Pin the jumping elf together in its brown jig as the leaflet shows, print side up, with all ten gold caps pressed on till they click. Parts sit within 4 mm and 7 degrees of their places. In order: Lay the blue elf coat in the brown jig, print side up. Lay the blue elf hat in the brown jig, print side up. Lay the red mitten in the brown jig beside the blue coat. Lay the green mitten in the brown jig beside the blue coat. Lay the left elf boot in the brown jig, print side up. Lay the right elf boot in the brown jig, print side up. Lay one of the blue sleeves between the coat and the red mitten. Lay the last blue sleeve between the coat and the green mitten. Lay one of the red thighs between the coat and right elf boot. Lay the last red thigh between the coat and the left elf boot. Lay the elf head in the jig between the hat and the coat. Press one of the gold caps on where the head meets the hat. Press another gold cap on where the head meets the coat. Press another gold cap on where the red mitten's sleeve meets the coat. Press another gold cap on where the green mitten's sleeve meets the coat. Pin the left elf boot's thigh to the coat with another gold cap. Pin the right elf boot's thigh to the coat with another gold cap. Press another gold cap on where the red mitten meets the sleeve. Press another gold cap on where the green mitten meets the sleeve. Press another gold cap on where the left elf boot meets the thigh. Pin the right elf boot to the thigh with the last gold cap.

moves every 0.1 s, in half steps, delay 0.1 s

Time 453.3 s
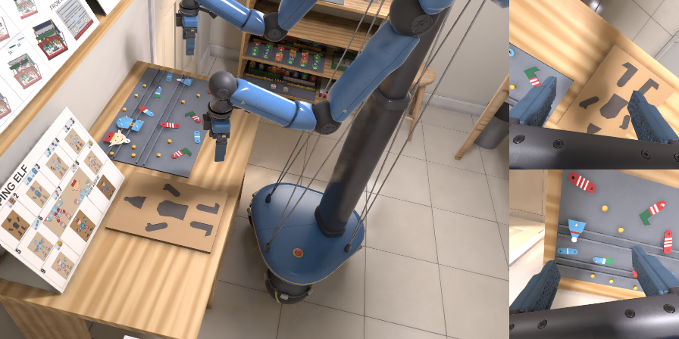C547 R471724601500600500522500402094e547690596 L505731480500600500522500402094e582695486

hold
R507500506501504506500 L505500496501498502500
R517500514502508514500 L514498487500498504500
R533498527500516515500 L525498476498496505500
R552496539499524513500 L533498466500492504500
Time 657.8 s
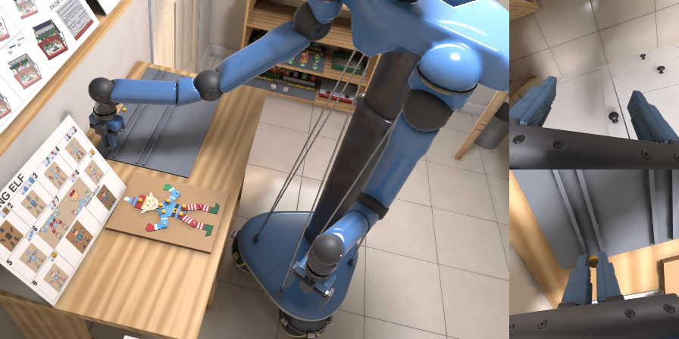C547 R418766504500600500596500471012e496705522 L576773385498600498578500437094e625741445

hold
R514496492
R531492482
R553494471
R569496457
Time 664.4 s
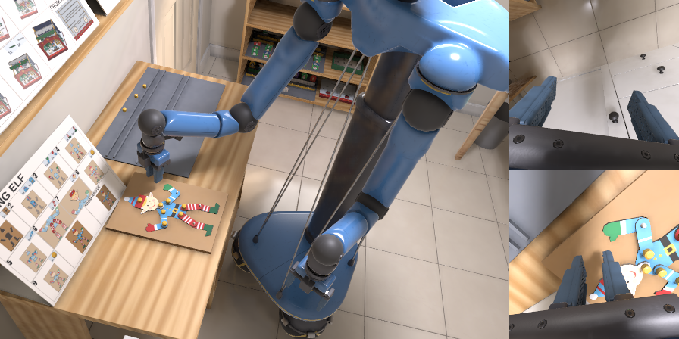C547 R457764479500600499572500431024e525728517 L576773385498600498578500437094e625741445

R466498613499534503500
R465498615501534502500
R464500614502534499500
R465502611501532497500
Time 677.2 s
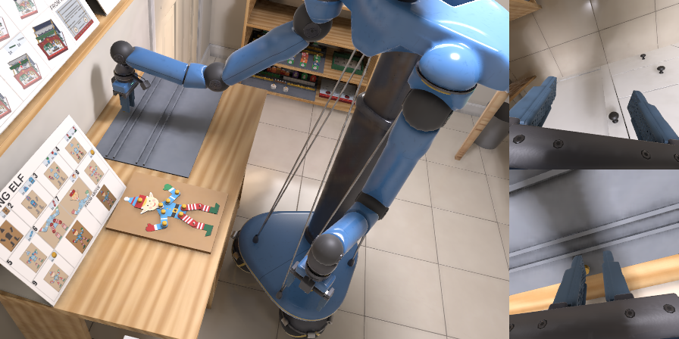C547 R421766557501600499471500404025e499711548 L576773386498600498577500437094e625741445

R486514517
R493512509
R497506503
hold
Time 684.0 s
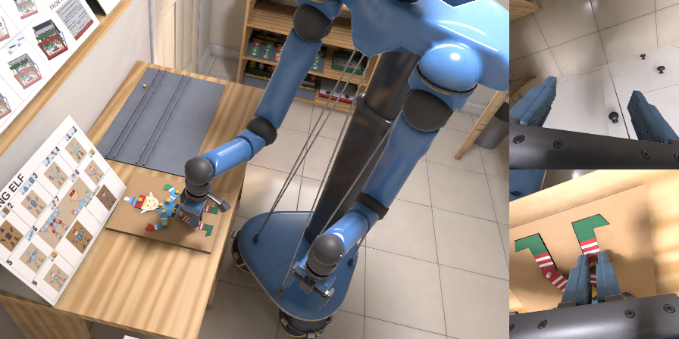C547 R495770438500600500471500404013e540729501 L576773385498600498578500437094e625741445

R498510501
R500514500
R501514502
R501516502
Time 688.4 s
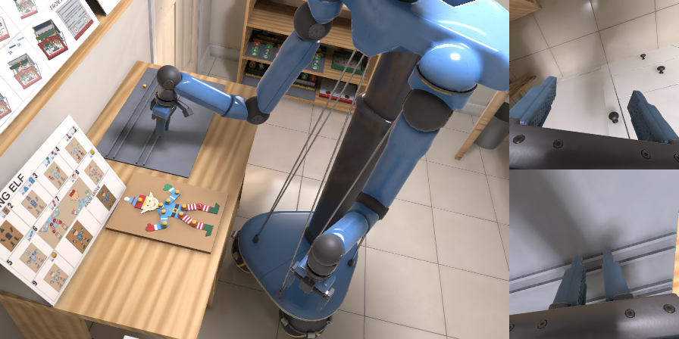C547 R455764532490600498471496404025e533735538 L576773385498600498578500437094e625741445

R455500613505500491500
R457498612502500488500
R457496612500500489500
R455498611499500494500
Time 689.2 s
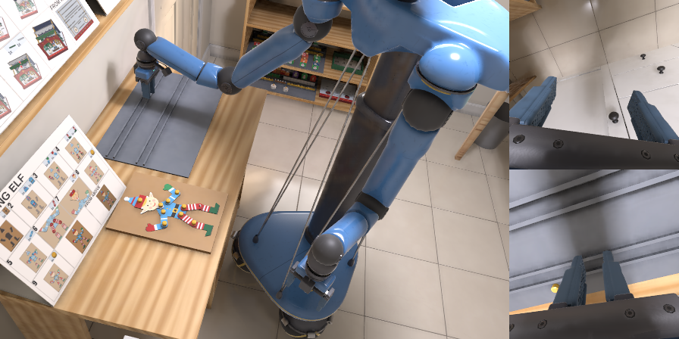C547 R435765582500600499471500404025e508717559 L576773385498600498577500437094e625741445

R466508582
R474512561
R481514541
R489514524
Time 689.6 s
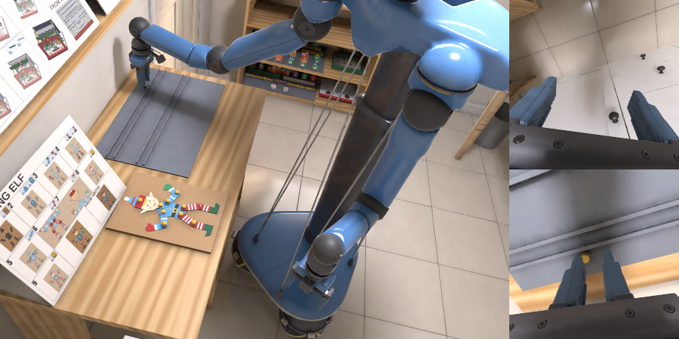C547 R428767598501600500471500404025e501707567 L576773386498600498577500437094e625741445

R494512511
R497506503
R498502501
hold
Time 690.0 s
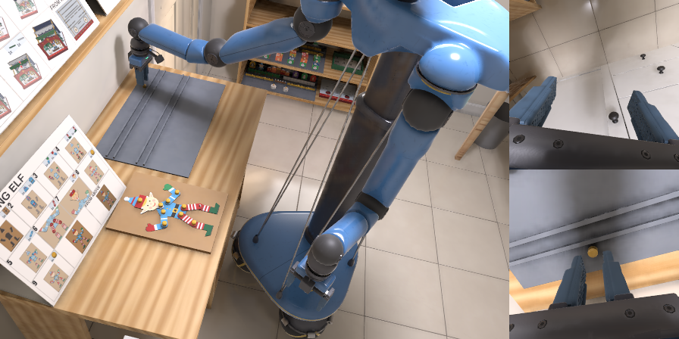C547 R427770601500600500471500404025e500705568 L576773385498600498578500437094e625741445

hold
R500508500
R503518501
R503522501
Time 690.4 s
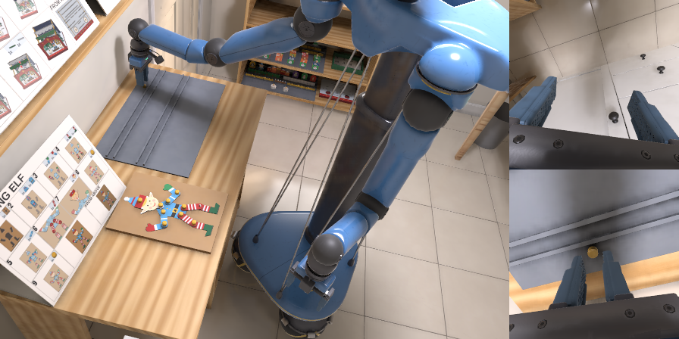C547 R427772601500600500471500404025e500705568 L576773385498600498578500437094e625741445

R502520499
R500514500
R500506500
R500502500
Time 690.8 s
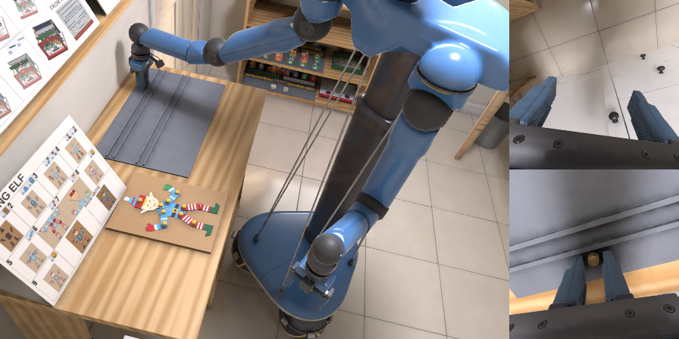C547 R427775601500600500471500404025e499704568 L576773385498600498578500437094e625741445

hold
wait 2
R500500500500500500475
hold
hold
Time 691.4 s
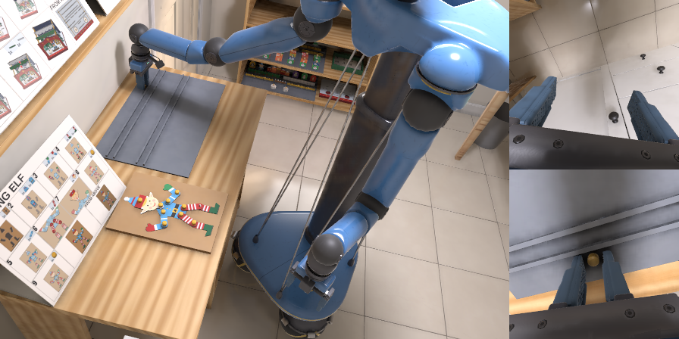C547 R427775601500600500471500404022e499704568 L576773385498600498578500437094e625741445

hold
hold
hold
R500496500
R502492499
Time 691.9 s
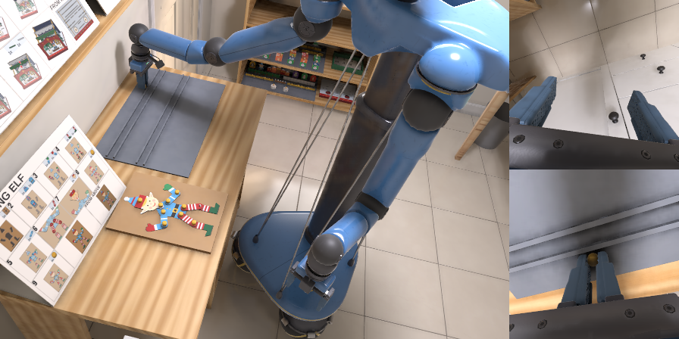C547 R427775601500600500471500404013e499704568 L576773385498600498578500437094e625741445

R503486501
R503478501
R503472501
R500468500
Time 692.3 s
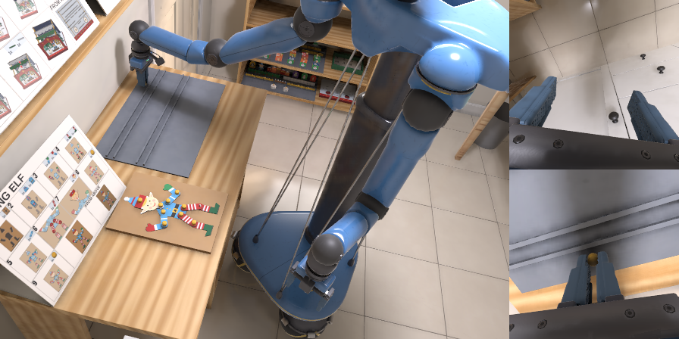C547 R428770601500600500471500404013e500706568 L576773385498600498578500437094e625741445

R500474500
R500488500
hold
hold
R507492486
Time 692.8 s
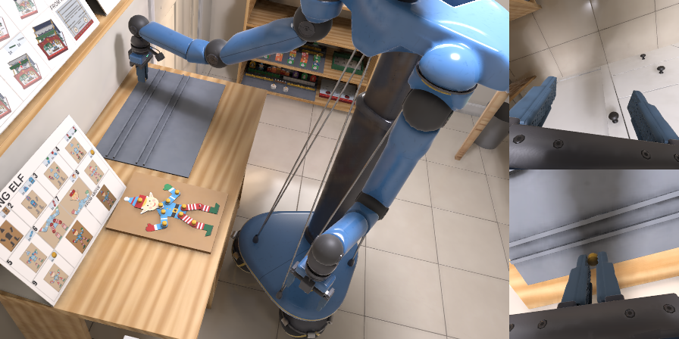C547 R428767601500600500471500404013e500706568 L576773385498600498578500437094e625741445

R515484469
R525486448
R534492428
R543498409
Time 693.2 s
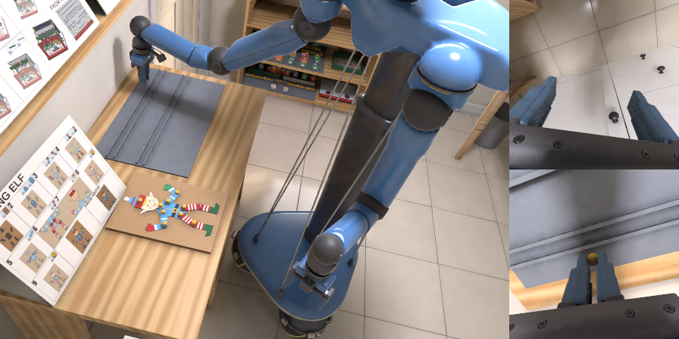C547 R432765592500600500471500404013e507716561 L576773386498600498578500437094e625741445

R547500397
R550502393
R550500393
R547500392501500506500
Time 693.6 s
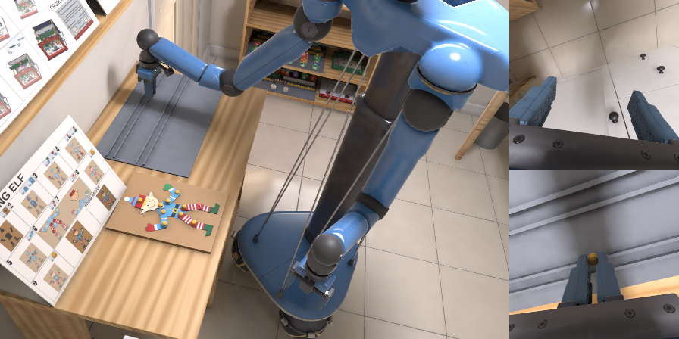C547 R442764570499600501471500404013e519727549 L576773385498600498578500437094e625741445

R543500392501500513500
R544500390498500512500
R547498388498500510500
R548498390497500508500
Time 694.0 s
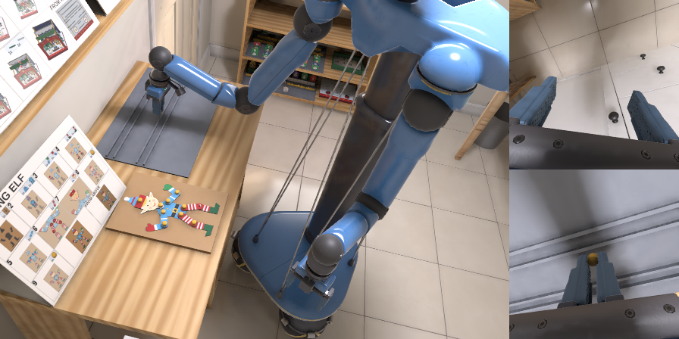C547 R452764546491600501471499404013e533735540 L576773385498600498578500437094e625741445

R548500390496500506500
R549500387493500505500
R548502385493500503500
R548502385494500501500
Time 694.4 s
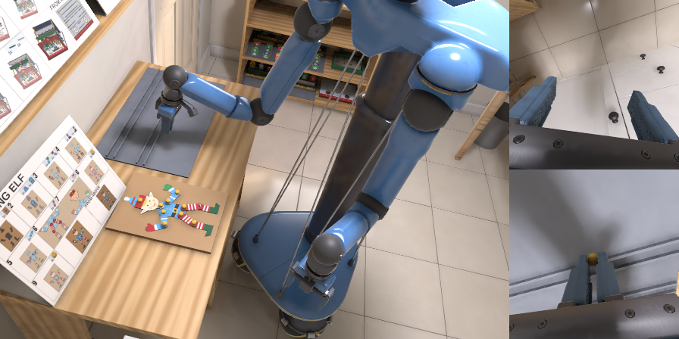C547 R463764522486599498471494404013e544739534 L576773385498600498577500437094e625741445

R549502387495500498500
R547500388495500498500
R547500388495500498500
R550500389494498496500
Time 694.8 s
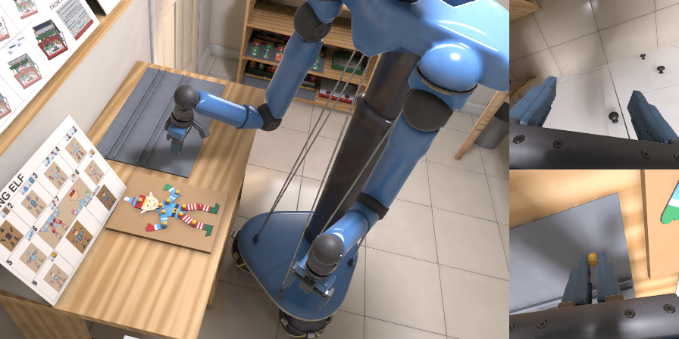C547 R474764497487599495471492405013e548739529 L576773385498600498578500437094e625741445

R551500391494498496500
R550500389496500495500
R548502390498500494500
R543508403499500494500
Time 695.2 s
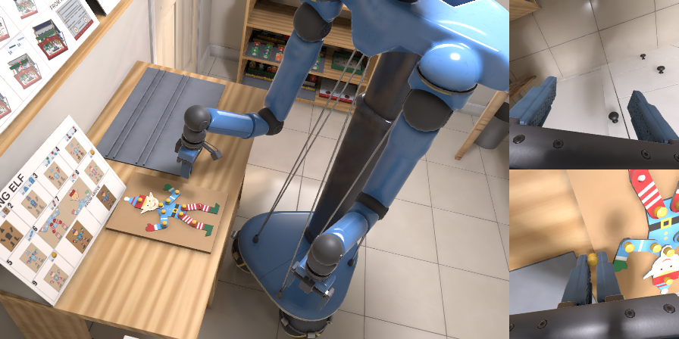C547 R486764473490599493471490405013e548738522 L576773386498600498578500437094e625741445

R537514419501500493500
R528516440503500492500
R520516461503500492500
R513514479506500493500
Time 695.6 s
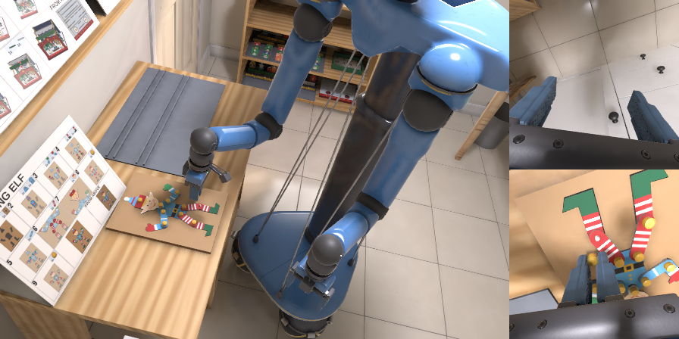C547 R493767457495600495471494405013e546736516 L576773385498600498578500437094e625741445

R509512492508500492500
hold
R500502500501500497500
hold
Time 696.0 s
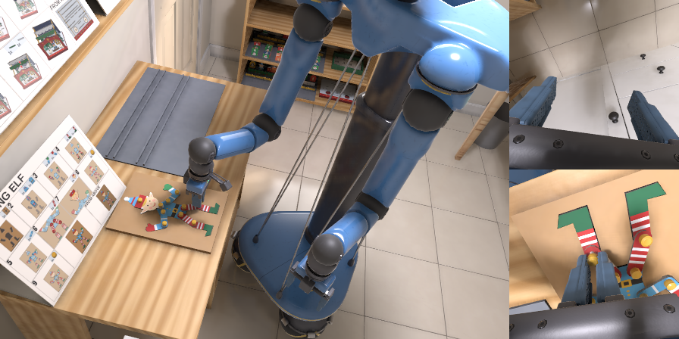C547 R495769455499600499471499404013e545735514 L576773385498600498577500437094e625741445

hold
R500502500
R501504502502500499500
R501508502
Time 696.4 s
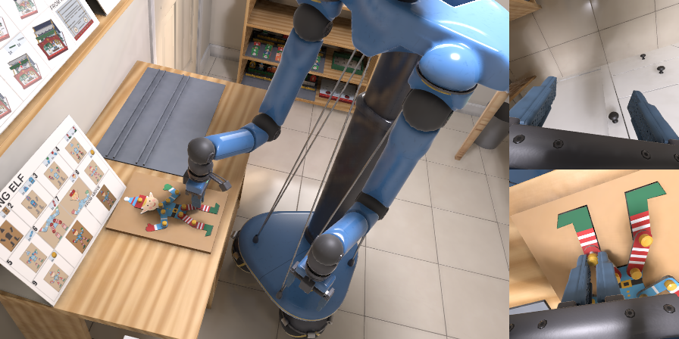C547 R495770456500600500471500404013e545735514 L576773385498600498578500437094e625741445

R500512500
R500516500
R501516502
R501514502
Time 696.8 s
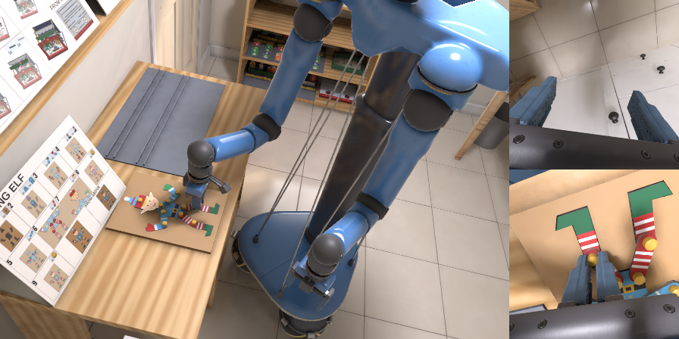C547 R495772455500600500471500404013e545735514 L576773386498600498578500437094e625741445

R499516503
R499508503
R499502503
R499500503
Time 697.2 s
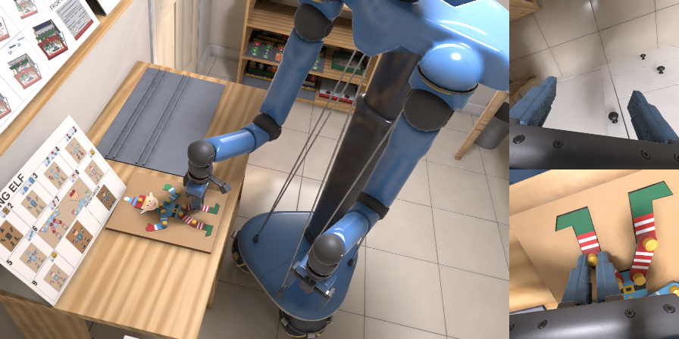C547 R495772456500600500471500404013e545735514 L576773385498600498578500437094e625741445

hold
hold
R499500503501500502514
R499500503501500502512
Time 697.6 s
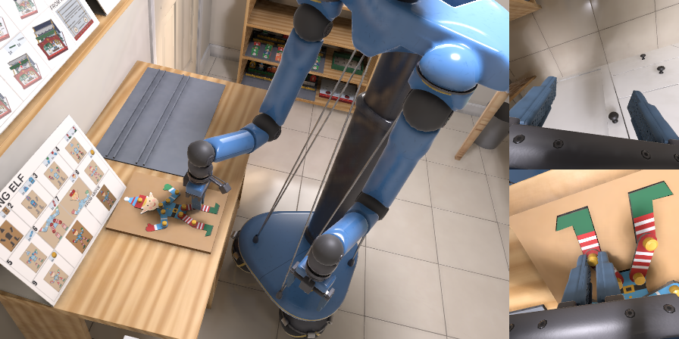C547 R495772456500600500471500404013e545735514 L576773385498600498578500437094e625741445

hold
hold
hold
hold
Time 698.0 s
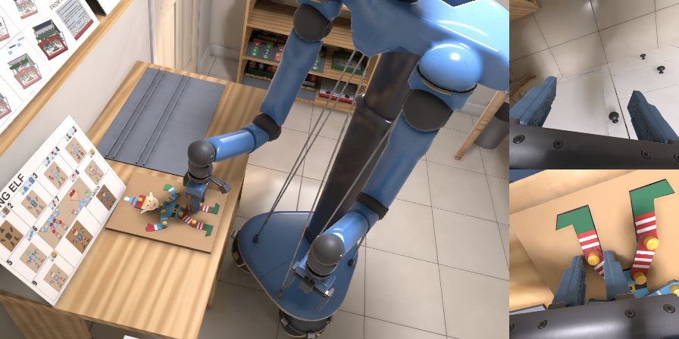C547 R495772456499600500471500404025e545736514 L576773386498600498577500437094e625741445

hold
R500496500
R500490500
R500482500498500501500
R499476498494500502500
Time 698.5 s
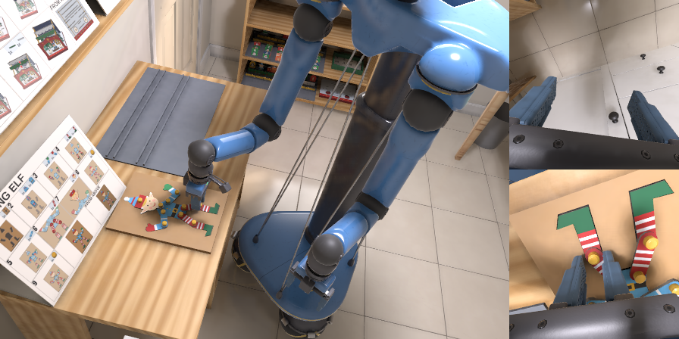C547 R495771456499600500471500404025e545735514 L576773385498600498578500437094e625741445

R499470498492500506500
R499470498492500508500
R500480500
R500494500498500501500
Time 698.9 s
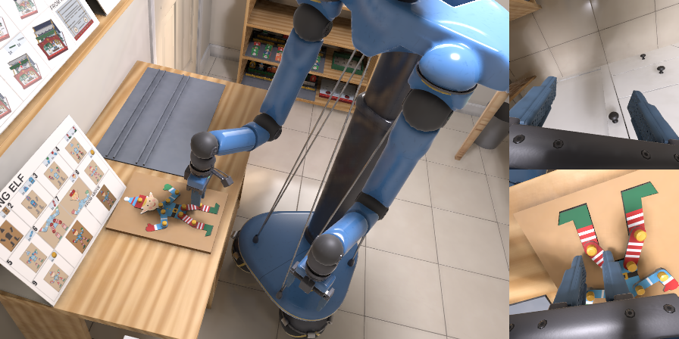C547 R495765455495600494471493405025e546736515 L576773385498600498578500437094e625741445

hold
hold
R496492500495490504535
R490484502490480507500
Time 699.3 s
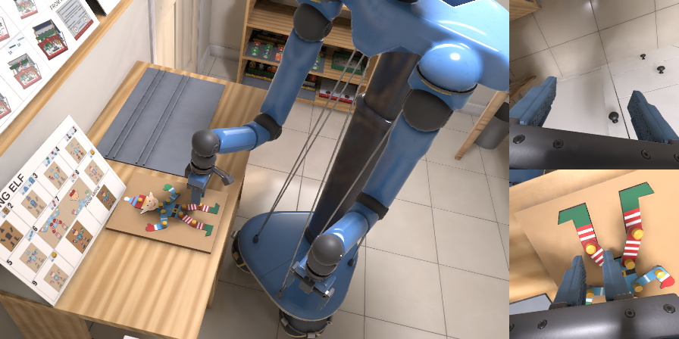C547 R495765455495600493472492404025e546736516 L576773385498600498578500437094e625741445

R485484506487466506500
R480488509486454508500
R472494510481442512500
R468496512477434518500
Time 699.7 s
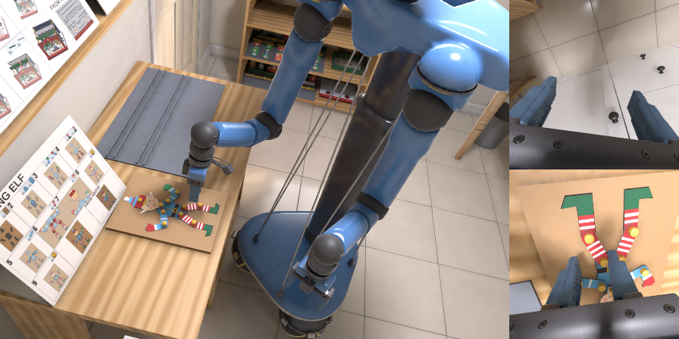C547 R491761457493598481502481402050e547737520 L576773385498600498578500437094e625741445

R469496514476432526500
R469496514478432529500
R469494514477432532500
R469494514477434536500
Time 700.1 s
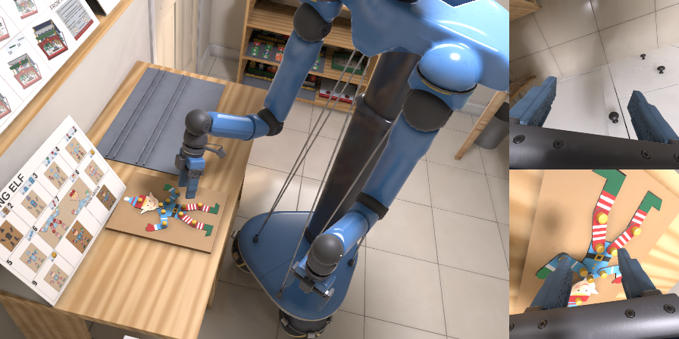C547 R483761459490591459554471421060e549739527 L576773386498600498578500437094e625741445

R467496514479438542500
R469496514480442544500
R474494511481448541500
R478496510485458535500
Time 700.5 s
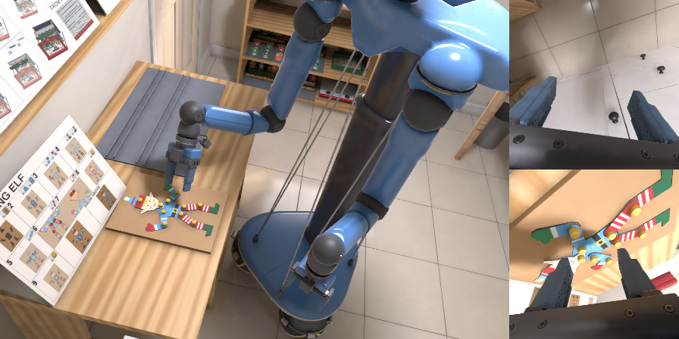C547 R476760462488579439590483460060e551740532 L576773385498600498578500437094e625741445

R483498507490472526500
R488500503494482520500
R494500502497488512500
R497498503498494505500
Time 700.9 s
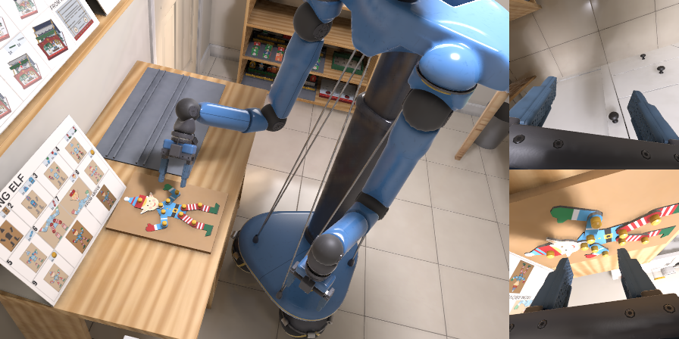C547 R473759464487571431598499480060e552740533 L576773385498600498578500437094e625741445

hold
hold
hold
R505490515506500499500
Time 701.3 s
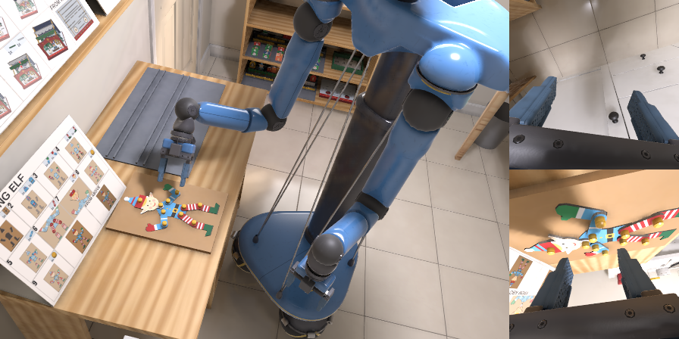C547 R473759464487571431598500482060e552740533 L576773385498600498578500437094e625741445

R508478534513500499500
R509468546518500497500
R510462554522500495500
R510464552520500496500
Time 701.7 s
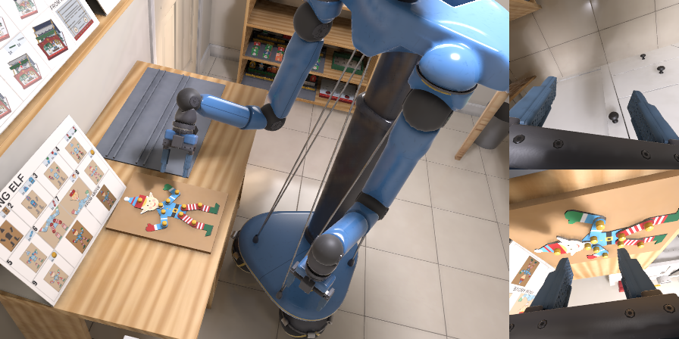C547 R475753474489579440598500482060e550740533 L576773385498600498578500437094e625741445

R508472543516500497500
R504482529512500497500
R502490514507500497500
hold
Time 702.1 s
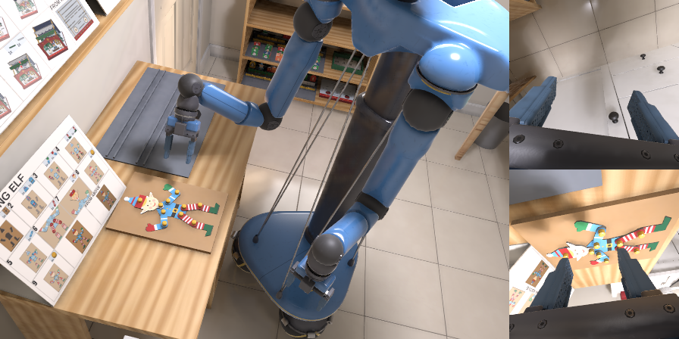C547 R476748480490584447598500481060e547739532 L576773385498600498578500437094e625741445

R503498501
hold
R500500500
hold
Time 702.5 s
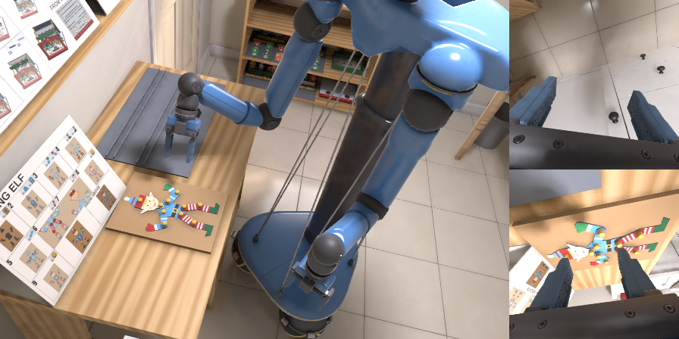C547 R476748480490585448598500482060e547739532 L576773385498600498578500437094e625741445

hold
hold
hold
hold
